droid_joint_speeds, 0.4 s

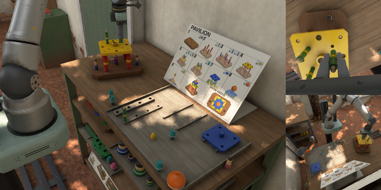R joints -46 35 -28 86 18 64 35, 547 256 1067, 0 0 -100, -36 -93 0, 13. Torso joints 573. Base. Camera -2 -743 1533, 46 67 -59, 83 -56 0

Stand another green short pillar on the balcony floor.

[-0.03, 0.06, -0.05, 0.01, 0.07, -0.05, -0.04, 0.91, -0.003, 0.000, 0.000, 0.000]
